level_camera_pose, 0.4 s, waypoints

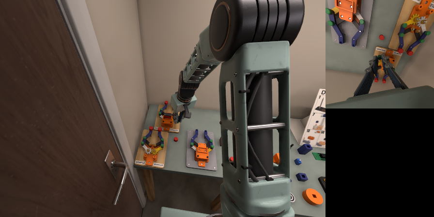R 78 621 510, -7 99 15, -93 -1 -38, 14. Base. Camera 1537, 0 73 69, 100 0 0
R520655378493599515407499462014 B500500500

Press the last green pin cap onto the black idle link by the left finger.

R532659366500599515400500496008
